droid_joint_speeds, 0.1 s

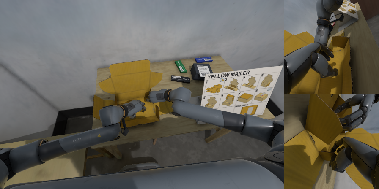R joints 20 59 -58 113 35 -18 -41, 537 -119 51, 68 4 -73, -4 100 1, 0, tips 16 43 105, 25 57 109, 6 45 63, -14 43 57. L joints 22 48 -70 122 6 -41 34, 423 -14 64, 19 -11 -97, -56 81 -20, 41, tips 17 -20 124, 26 -77 125, 6 -76 125, -15 -74 121. Torso joints 698. Base. Head -6 54. Camera 122 -8 663, 58 -6 -81, -10 -99 0

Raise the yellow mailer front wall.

[0.08, 0.01, -0.04, 0.02, 0.06, -0.08, 0.02, 1.00, 0.000, 0.000, 0.000, 0.009, 0.011, 0.009, 0.000, 0.000, 0.000, 0.000, 0.000, 0.000, -0.96, -0.32, 0.31, 0.09, -1.42, 0.12, 0.48, 0.78, 0.000, -0.031, 0.000, -0.003, 0.043, 0.000, 0.000, 0.036, 0.000, 0.003, 0.033, 0.000, 0.000, 0.000, 0.000, 0.00, 0.00, 0.00]
